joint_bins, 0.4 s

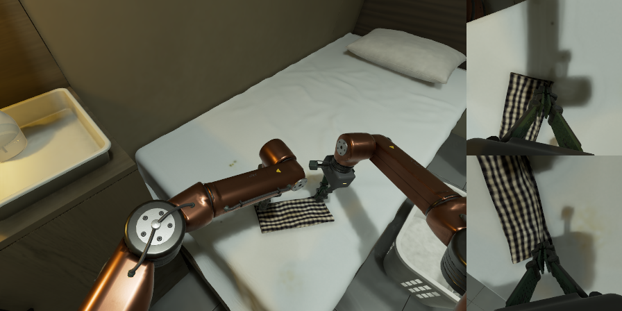R joints 108 57 -93 46 -69 78 -91, 864 -300 549, -1 8 -100, 98 20 1, 2. L joints 120 17 -91 54 101 -81 -17, 821 -89 550, 0 5 -100, 98 20 1, 2. Torso joints 29. Camera 406 2 1292, 66 2 -76, 3 -100 0

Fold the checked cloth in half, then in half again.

128 128 128 128 128 128 128 31 128 128 128 128 128 128 128 32 128
